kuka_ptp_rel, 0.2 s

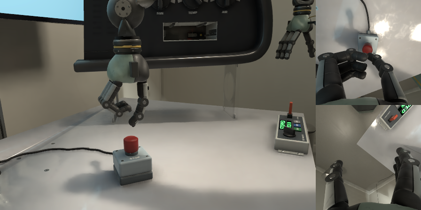R joints 117 2 -106 74 -84 30 70, 560 19 254, 0 0 -100, 0 100 0, 126, tips 0 -75 145, 23 74 147, 0 74 147, -23 74 147. L joints -24 133 -49 84 -11 44 -158, 323 747 142, 0 0 -100, 5 -100 0, 0, tips 0 4 148, 23 -11 108, 0 -11 108, -23 -11 108. Torso joints 661. Camera -224 860 308, 92 -30 -24, -32 -95 -2

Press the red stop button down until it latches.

R: PTP_REL {A1 -0.03, A2 -0.17, A3 -0.07, A4 -0.20, A5 -0.01, A6 0.04, A7 -0.06}
L: PTP_REL {A1 2.00, A2 2.61, A3 -0.93, A4 1.07, A5 -0.31, A6 1.95, A7 0.33}
L: SET_thumb({thumb_x 0.0, thumb_y -2.2, thumb_z -0.9})
